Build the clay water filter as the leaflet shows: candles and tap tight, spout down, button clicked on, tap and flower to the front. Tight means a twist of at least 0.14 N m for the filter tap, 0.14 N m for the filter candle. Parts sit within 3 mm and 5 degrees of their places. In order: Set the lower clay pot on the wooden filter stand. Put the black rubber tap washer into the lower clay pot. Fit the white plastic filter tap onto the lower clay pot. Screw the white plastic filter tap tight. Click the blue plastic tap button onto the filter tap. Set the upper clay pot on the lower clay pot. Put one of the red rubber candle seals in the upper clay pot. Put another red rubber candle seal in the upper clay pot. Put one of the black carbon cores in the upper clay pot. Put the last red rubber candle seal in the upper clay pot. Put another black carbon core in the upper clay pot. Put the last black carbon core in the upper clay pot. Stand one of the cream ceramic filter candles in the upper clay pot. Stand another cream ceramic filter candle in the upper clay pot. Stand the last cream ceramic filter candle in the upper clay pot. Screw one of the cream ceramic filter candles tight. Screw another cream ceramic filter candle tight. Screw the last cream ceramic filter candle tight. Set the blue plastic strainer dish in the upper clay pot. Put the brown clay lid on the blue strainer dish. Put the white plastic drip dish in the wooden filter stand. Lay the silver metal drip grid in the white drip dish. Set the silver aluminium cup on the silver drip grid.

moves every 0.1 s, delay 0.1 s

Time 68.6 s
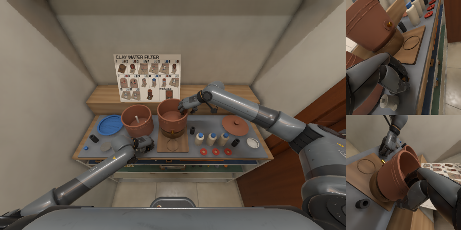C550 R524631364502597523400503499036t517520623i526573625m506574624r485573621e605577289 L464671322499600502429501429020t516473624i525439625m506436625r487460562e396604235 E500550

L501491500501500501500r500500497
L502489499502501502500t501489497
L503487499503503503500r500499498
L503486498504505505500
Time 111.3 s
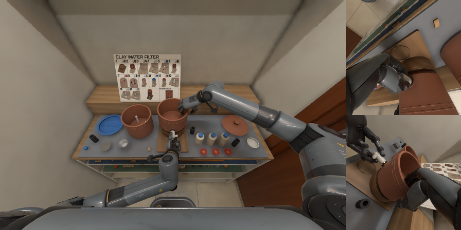C550 R524630365502597523400503499036t517520623i526573625m506574624r485573621e605577289 L499647332501500600483401500017t517472623i525439624m506438625r486457556e422620247 E500550

L500500500500500523500t501481494i499508497m500510496
L500500500500500523500t501479493i499509497
L500499500500499524500t502476492m500511495
L500500500500499523500t501478493
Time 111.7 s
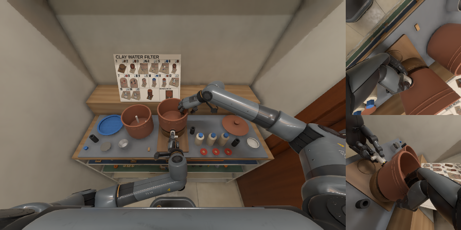C550 R524630365502597523400503499036t517520623i526573625m506574624r485573621e605577289 L499646332501501600519402500017t517472623i525440624m506438625r486457556e429621252 E500550

L500500500500500523500t501481494i499507498m500510496
L500500500500500523500t501479493i499508497
L500500500500500523500t502476492i499509497m500511495
L500500500500500523500
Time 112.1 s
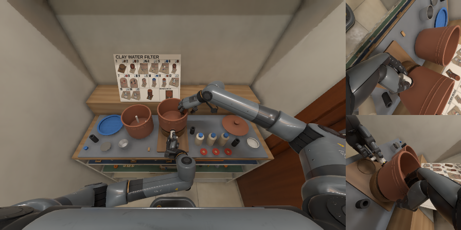C550 R524630365502597523400503499036t517520623i526573625m506574624r485573621e605577289 L499646332501501600552415501017t517472623i525440624m506438625r486457556e436621257 E500550

L500500500500500523500
L500500500500499523500
L500500500500500523500
L500500500500500523500
